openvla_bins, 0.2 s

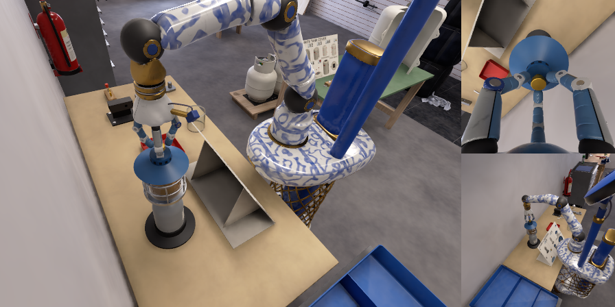R -175 -21 614, -9 69 71, -71 46 -53, 32, tips 0 -24 147, 21 12 146, -20 12 147. Base. Camera 839, 10 -70 -71

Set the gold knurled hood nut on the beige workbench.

128 128 128 128 128 128 40 128 133 128 125 126 128 131 126 128 128 128 128
